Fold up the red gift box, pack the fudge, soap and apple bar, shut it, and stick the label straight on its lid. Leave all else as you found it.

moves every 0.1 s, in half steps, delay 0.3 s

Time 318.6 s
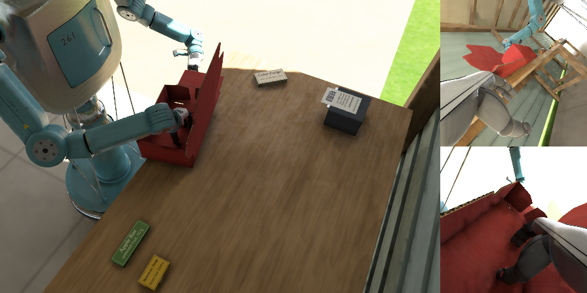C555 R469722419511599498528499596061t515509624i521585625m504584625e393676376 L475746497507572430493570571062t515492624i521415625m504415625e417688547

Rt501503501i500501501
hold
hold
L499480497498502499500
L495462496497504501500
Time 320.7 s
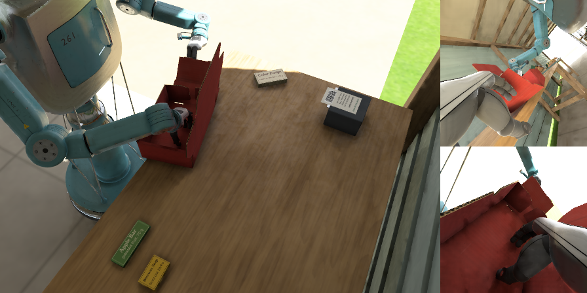C555 R469722419511599498528499596060t515509625i521584625m504584625e393676376 L475720491495566425505575566062t515492624i521415625m504415625e416686553

L502498496
L504492491499502502500
Ri500501500 L507484485497504501500
L506480483498506499500m501498501
L504480482498506499500
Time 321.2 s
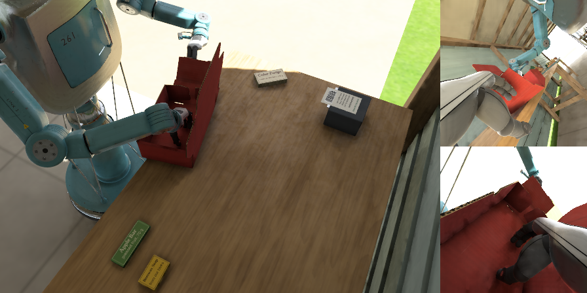C555 R469722419511599498527499596060t515509624i521584625m504584625e393676376 L475719490494566425505575566062t515492624i521415625m504415625e417686553

L503480484497506501500
R498514499t501505499 L505480485499506502500m500496500
L505480485500506500500
L503482484498506499500m499496500
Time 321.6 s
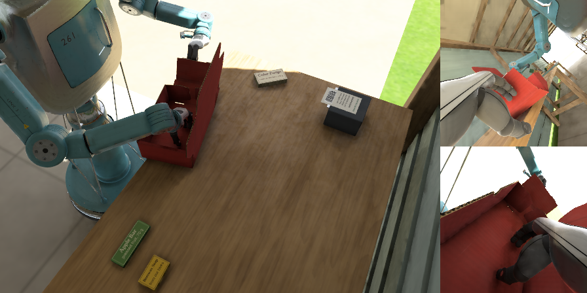C555 R469722419511599498528499596060t515509624i521585625m504584625e393676376 L476715487491565424508576564061t515492624i521415625m505416626e419686552

L503488488
Rt501504500 Li500497500
Rt501504501 Lm499498499
Ri501500500 L500502500
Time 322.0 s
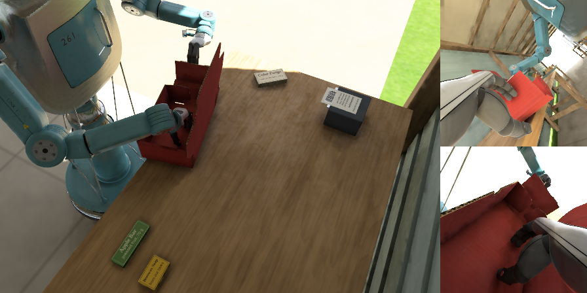C555 R469722419511599499528498596060t515510624i521585625m504584625e393677376 L476711484488564424511577563062t515492624i521417625m504414626e421686551

L498504499i500496500
L495512502502496501500m500499500e492498507
L491522505502492501500m501501500
L489526504503492499500m501502500
L490526502504492500500
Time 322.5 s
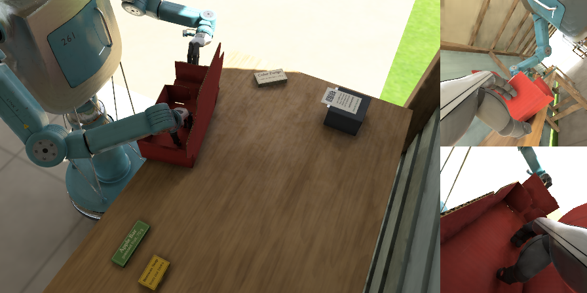C555 R469722419511599498528499596059t515510624i521585625m504584625e393676376 L477711484488564424511577563063t515492624i521416625m503413625e422686551

Rt501503500 L491526500504494500500
L492528498503494499500
L492528498502496501500
L493528497502496501500
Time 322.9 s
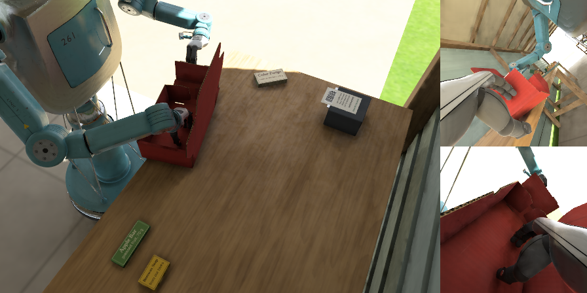C555 R469722419511599498528499596059t515510624i521585625m504584625e393676376 L475715485492565424507576564063t515492624i521414625m504414625e418686552

L493530492
Rt501503501i500500501 L492530488504498500500
L494524484m500500501
L496514480
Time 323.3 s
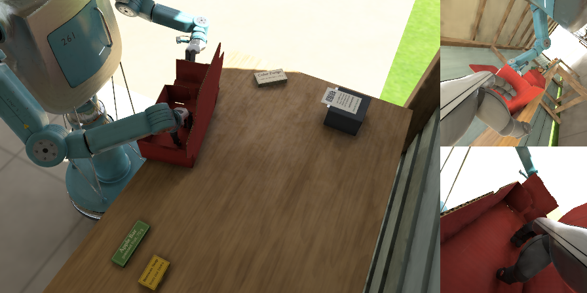C555 R469722419511599498528499596059t515510624i521584625m504584625e393676376 L473720485495565424505576565062t515492624i521415625m504414625e415687551

L496504474500502500500
Rt501502500i500501500 L496498470
Rt501506499i500499499m500498500 L495492472i500495500m500496500
Rt501511499i500498499m500497500 L496484474503502499500m500494500
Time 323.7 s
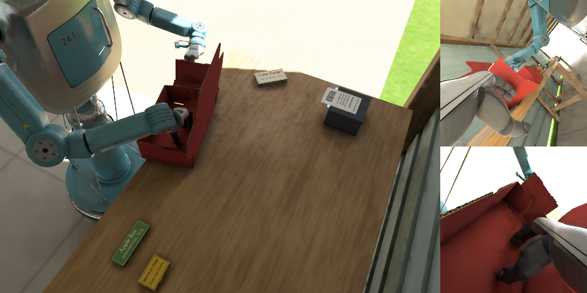C555 R469722419511599498528499596060t515508625i521582626m504584625e393676376 L472725483495566425504575566061t515492624i521416625m504417625e415688549

Rt501513499 L495480478m500492501
Rt501510500i500504501 L496480480i500492500
Rt501505500i501508502m500501500 L498486486m499490501
Rt501501500i501511502 Li500491500m499490500
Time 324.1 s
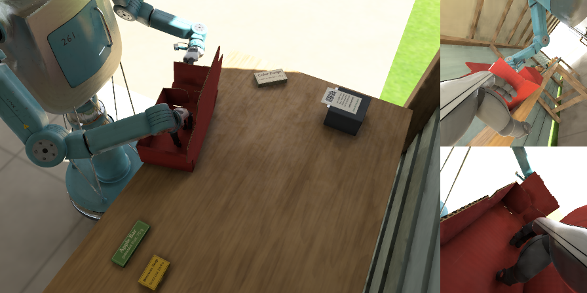C555 R469722419511599498528498596055t514508624i520575624m504583625e393676376 L472723479495566425505575566058t515492624i521418625m504420625e414688547

Rt501498500m500501500 Li500497500
Rt502494500i501509500m500502500 Li500499500
Ri501511500 Li500501500
Rt502493500i500511500 Li500503500m500499500
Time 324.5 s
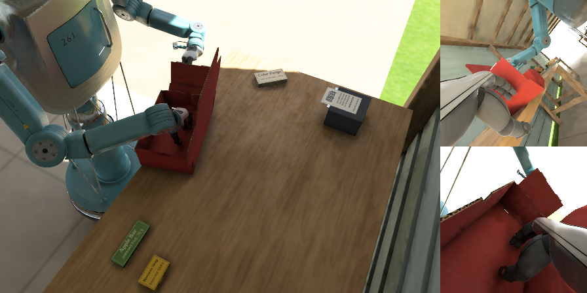C555 R469722419511599498528499596050t514514624i521577625m504582625e393676376 L471720476494566425505575566065t515492624i521411626m504412626e414688548

Rt502494501i500508500 Li500504500m500501500
Rt502501501i500500501m500498500
R495514491t501509501i500489501m500492501 Li500502500m501502500
R495514487t501512500i500488500m500488500
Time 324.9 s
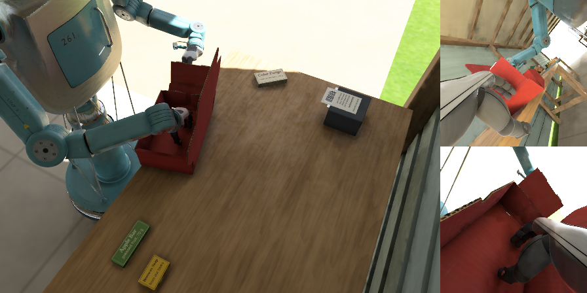C555 R469722420511599498528499596058t514512624i521585625m504584625e393677376 L471720477494566425505575566066t515492624i521411626m504411625e414688548

R494516484t501511500m500488500 Lm501501500
R493516486t501509500i500490500m500494500
R494516489t501503500i500489500m500496500
R495518487t501503500i500495500
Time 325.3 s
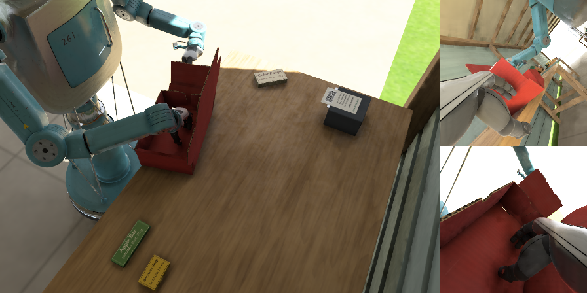C555 R469722419511599498528499596050t514515625i521583626m504577626e393676376 L471720477495566425505575566063t515492624i521414626m504413625e414688548

R494518484t501504500i500494500
R492518483t501499500i500497499 Lm500500499
Rt501511498i500487498m500496499
Rt503523493i500477495m501491497
